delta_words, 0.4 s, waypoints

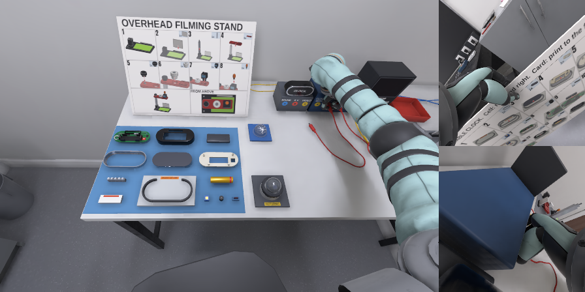R 429 492 524, 0 100 1, 100 0 0, 0, tips 13 31 89, 16 47 91, 5 38 53. L -563 554 -429, 1 100 0, 97 -1 24, 0, tips 13 -38 103, 17 -48 105, 4 -48 105. Base. Head -14 46. Camera 1321, 3 82 58, 100 -4 0

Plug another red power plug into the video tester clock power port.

R left 1 up 1 away 6 tipaway 0t504513493i503486491m500500500 L up 1 tipaway 0t505475485i499517491m500511494 B500500500
